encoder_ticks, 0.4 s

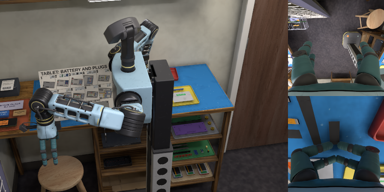R joints 67 139 -141 90 -52 31 -84, -114 -578 856, 0 6 -100, -100 -6 0, 8, tips 19 -14 108, 19 11 109, -19 6 107, -19 -6 107. L joints -1 120 20 97 123 -103 106, 386 409 1288, 0 0 -100, 0 -100 0, 112, tips 19 66 131, 19 -66 131, -19 -66 131, -19 66 131. Torso joints 793. Base. Camera 205 1411 2227, -13 -80 -59, -99 16 1
2813,3626,439,3075,1457,2406,1091,8,19,-14,108,19,11,109,-19,6,107,-19,-6,107,2041,3414,2273,3150,3448,879,3256,112,19,66,131,19,-66,131,-19,-66,131,-19,66,131,793,0,0,2048

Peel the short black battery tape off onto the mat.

2819,3622,433,3069,1457,2404,1090,0,19,-9,105,19,2,103,-19,0,103,-19,0,103,2041,3414,2273,3150,3448,879,3256,112,19,66,131,19,-66,131,-19,-66,131,-19,66,131,793,0,0,2048
